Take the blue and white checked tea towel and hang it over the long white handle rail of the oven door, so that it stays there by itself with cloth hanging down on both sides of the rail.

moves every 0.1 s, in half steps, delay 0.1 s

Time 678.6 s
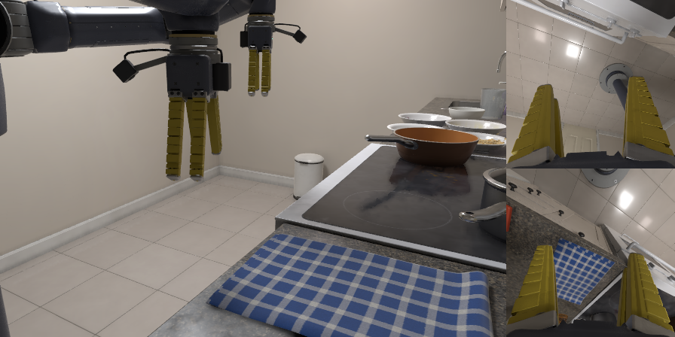C516 R477543386500600500509500600110e454484303 L502528496500600500491500400111e442486556

hold
R504502500500508500500 L499500505500502500500
R511506499500520500495 L496500514500506500500
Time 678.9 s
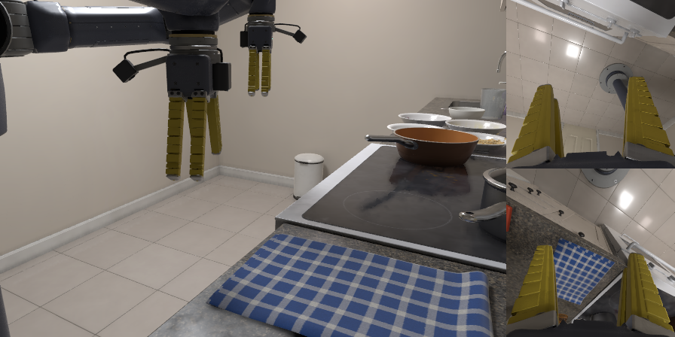C516 R477544386500600500511500599110e454484303 L502528496500600500491500400110e442486556

R519512496500536500500 L492500526500510500500
R527516494500552500496 L488500535500514500500
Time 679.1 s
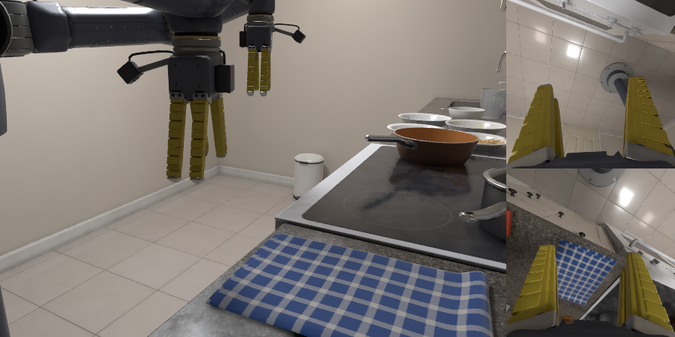C516 R479545386500600500523500597105e454485303 L501528499500600500487500401110e440486557

R533520493500562500500 L486500545500518500500
R535522494500566500496 L486500552500522500500
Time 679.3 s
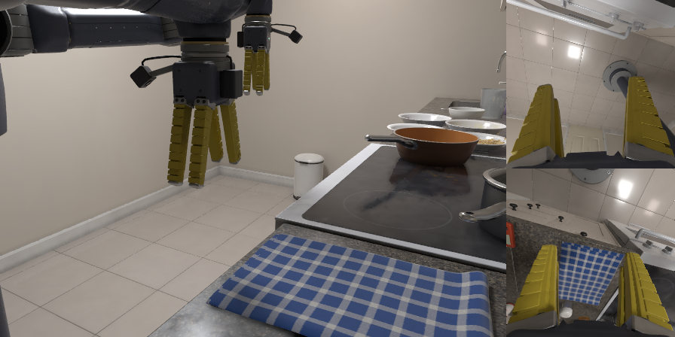C516 R482547385500600500544500590102e454488304 L499528503500600500481500402110e437487560

R535520494500568500500 L483500558500524500500
R534520492499570498495 L481502559500524500500
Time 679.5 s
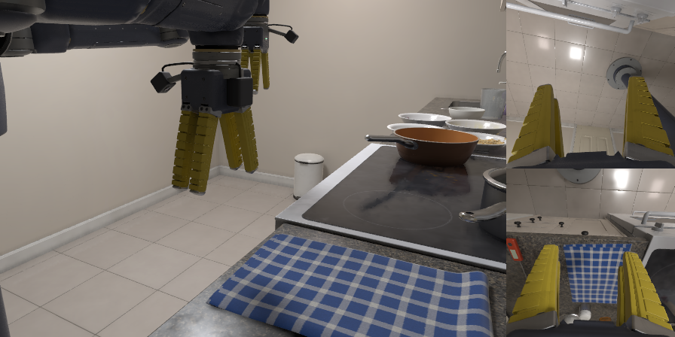C516 R486549384499600500565500576098e455491304 L498528509500600500472500404110e434488564

R536520491499570498500e503536505 L481500559500524500500
R537522493500568500496 L482500561501524502500
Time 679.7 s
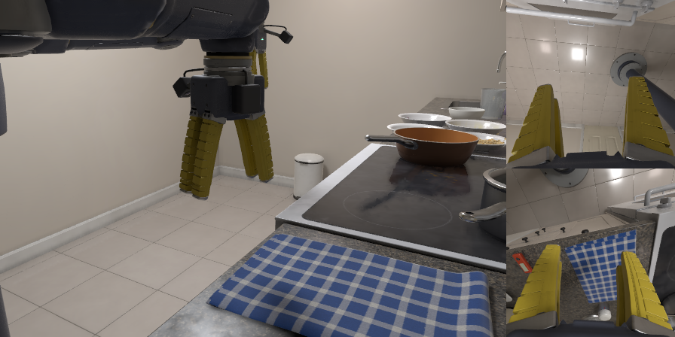C516 R490551383500600500583500556093e455494305 L496528516501600500464500407110e429490568

R535522494500568500500 L482500561501524502500
R535522494499568498496 L482500561500524500500e465518527
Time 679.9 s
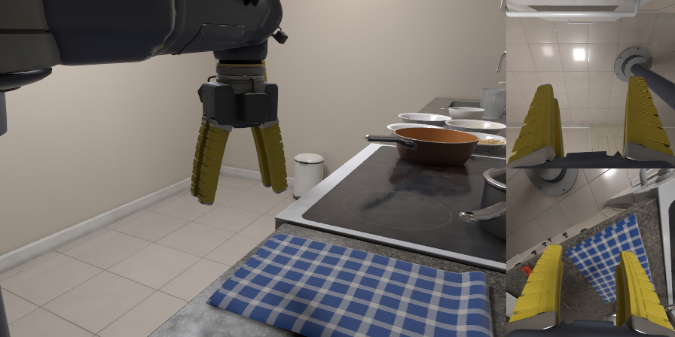C516 R494553383499600500594501534090e455498306 L494528522500600500455500411110e426490570

R535522494499570498500 L480500562500524500500
R535522494499568498495 L482502561500524500500
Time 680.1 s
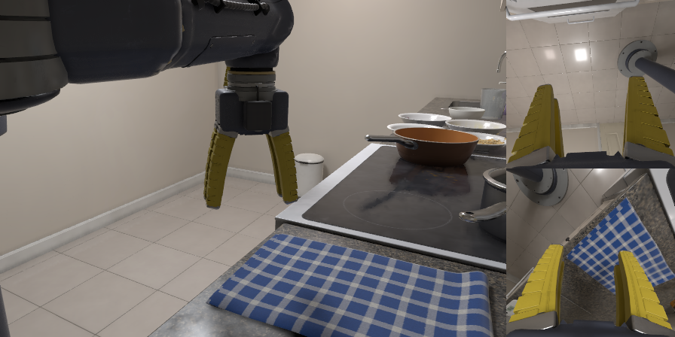C516 R498556382500600500600500508086e456501307 L492528529500600499447500415110e422493573

R531524494499568498500 L481500559502524499500
R527526494499568498500 L481500559503524501500
